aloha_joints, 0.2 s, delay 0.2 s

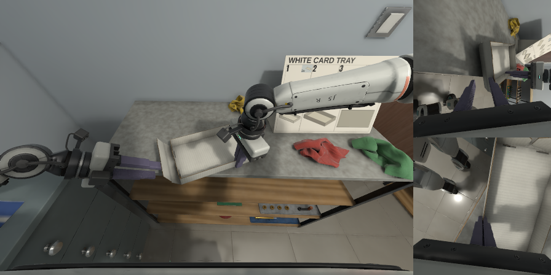R joints 106 30 -116 110 -83 68 -35, 413 -111 915, 1 1 -100, 94 35 2, 1. L joints 77 86 -98 131 -71 32 46, 366 164 948, 26 -72 -64, 23 -60 76, 40. Torso joints 387. Base. Head 0 49. Camera 148 0 1353, 66 0 -75, 0 -100 0
[1.345, 1.498, -1.719, 2.290, -1.244, 0.553, 0.796, 0.31, 1.855, 0.520, -2.031, 1.916, -1.446, 1.183, -0.608, 0.01, 0.387, 0.000, 0.000, 0.000, 0.000, 0.848]

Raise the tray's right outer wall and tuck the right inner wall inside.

[1.469, 1.402, -1.788, 2.277, -1.348, 0.562, 0.978, 0.31, 1.845, 0.514, -2.037, 1.908, -1.444, 1.183, -0.614, 0.00, 0.387, 0.000, 0.000, 0.000, 0.003, 0.847]
